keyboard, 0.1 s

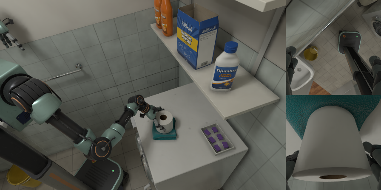R -10 870 578, 57 82 -3, 5 0 100, 104, tips 0 -63 145, 12 58 147, -12 58 146. L -835 407 883, 0 100 0, 88 0 -48, 126, tips 0 75 145, 12 -74 147, -12 -74 147. Camera 954, -11 73 68, 99 16 0

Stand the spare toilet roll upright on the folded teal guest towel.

R> z22 thumb 0 1 1 index 0 -2 1 middle 0 3 0
